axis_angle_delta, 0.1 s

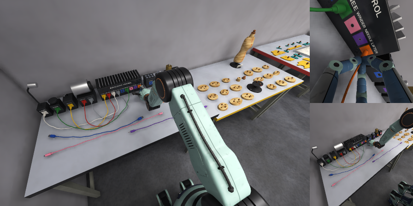R 741 21 46, 95 2 -32, 19 -84 51, 1, tips 0 -8 147, 7 4 147, -7 5 147. Base. Camera 46 181 681, 62 -24 -75, -37 -93 0

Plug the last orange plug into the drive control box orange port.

position: 0.4 0.0 0.1; rotation: -0.05 -0.95 0.30 1.7; gripper: 0.0; thumb: 0.0 -0.1 0.0; index: 0.0 -0.1 0.0; middle: 0.1 -0.2 -0.1
base: 0.0 0.0 0.0
